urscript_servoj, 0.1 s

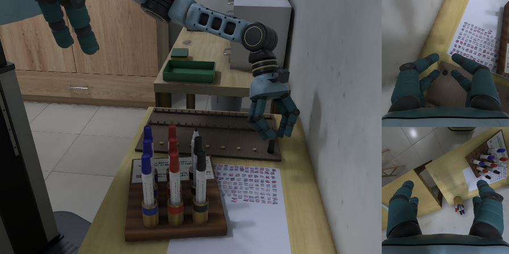R joints 92 37 -66 78 86 -115 -49, 536 -220 1138, 0 0 -100, 0 100 0, 112, tips 19 -66 131, 19 66 131, -19 66 131, -19 -66 131. L joints 35 42 -35 68 73 -56 49, 612 295 821, 44 -39 -81, -67 -74 0, 22, tips 19 19 131, 19 -19 131, -19 -19 131, -19 19 131. Torso joints 722. Base. Camera 822 -383 1241, -47 72 -51, 84 55 0
servoj([1.6100, 0.6388, -1.1484, 1.3569, 1.5019, -2.0121, -0.8619]) # right
rq_move(0) # right
set_thumb([0.019, -0.066, 0.131]) # right
set_index([0.019, 0.066, 0.131]) # right
set_middle([-0.019, 0.066, 0.131]) # right
set_ring([-0.019, -0.066, 0.131]) # right
servoj([0.6059, 0.7248, -0.6167, 1.1892, 1.2826, -0.9694, 0.8533]) # left
rq_move(205) # left
set_thumb([0.019, 0.019, 0.131]) # left
set_index([0.019, -0.019, 0.131]) # left
set_middle([-0.019, -0.019, 0.131]) # left
set_ring([-0.019, 0.019, 0.131]) # left
set_torso([0.722])
set_base([0.000, 0.000, 0.0000])

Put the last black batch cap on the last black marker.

servoj([0.6019, 0.6873, -0.6188, 1.1144, 1.2895, -0.9375, 0.7941]) # left
rq_move(204) # left
set_thumb([0.019, 0.018, 0.131]) # left
set_middle([-0.019, -0.020, 0.131]) # left
set_base([0.000, 0.000, 0.0002])
